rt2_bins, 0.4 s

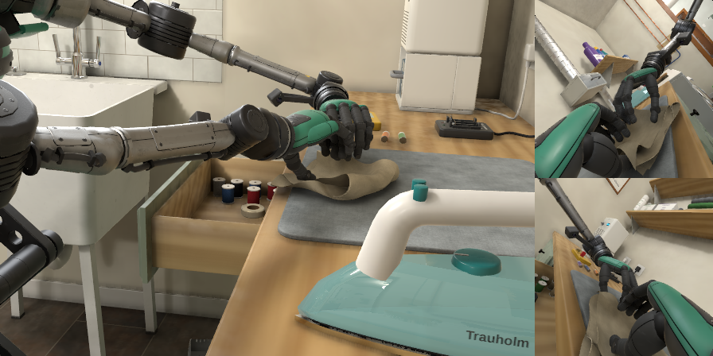R 564 169 213, 34 54 -77, 42 65 63, 39, tips 15 20 124, 21 74 125, 4 74 125, -12 75 121, -28 76 109. L 593 229 207, 17 -65 -74, -18 72 -67, 23, tips 15 -28 125, 21 -65 126, 4 -66 125, -13 -66 122, -28 -69 109. Camera 607 -719 471, -13 94 -31, 99 15 3

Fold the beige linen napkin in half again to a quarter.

0 128 128 127 128 128 128 148 128 128 128 128 128 128 128 128 128 128 128 128 128 128 128 128 128 128 128 128 128 172 129 128 127 128 128 128 128 128 128 128 128 128 128 128 128
